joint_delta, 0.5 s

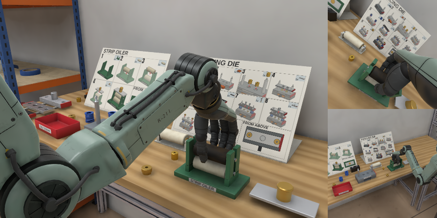R joints 12 13 101 7 -78 -11, 648 -77 84, 0 0 -100, 100 -1 0, 49, tips 20 22 148, 27 90 150, 5 90 150, -16 91 146. Torso joints 741. Base. Camera 45 -358 428, 77 55 -33, 57 -82 -1

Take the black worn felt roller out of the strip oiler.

R500500501500500500471t500509500i500489499m500490500r500488500
